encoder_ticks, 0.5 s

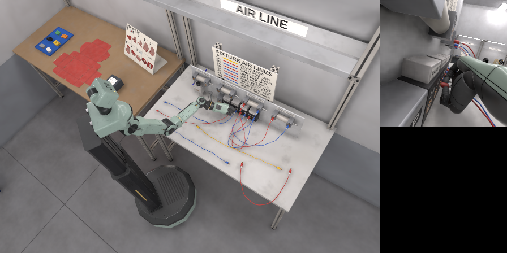R joints -21 27 57 -71 -60 112, 792 82 44, 61 -15 -78, 42 -78 47, 0, tips 17 43 125, 25 68 129, 8 54 76, -13 51 68. Torso joints 745. Base. Camera 255 -1001 1925, 9 51 -86, 90 -40 -15
1804,2351,2691,1244,1370,3320,0,17,43,125,25,68,129,8,54,76,-13,51,68,745,0,0,2048

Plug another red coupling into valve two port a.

1798,2384,2635,1234,1375,3339,0,26,64,116,30,47,117,8,54,76,-13,51,67,745,0,0,2048
